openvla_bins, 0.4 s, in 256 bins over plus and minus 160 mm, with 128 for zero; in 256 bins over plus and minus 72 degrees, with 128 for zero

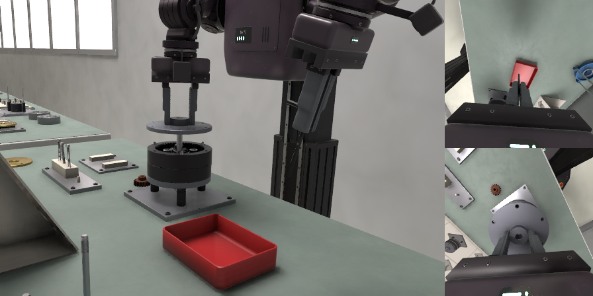R -86 -59 790, -4 97 22, 98 0 18, 38. L 104 -34 487, -23 90 38, -66 14 -74, 5. Base. Camera 293, 4 -97 -22

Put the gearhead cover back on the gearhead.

128 132 130 128 127 128 65 128 128 128 128 128 128 0 128 128 128
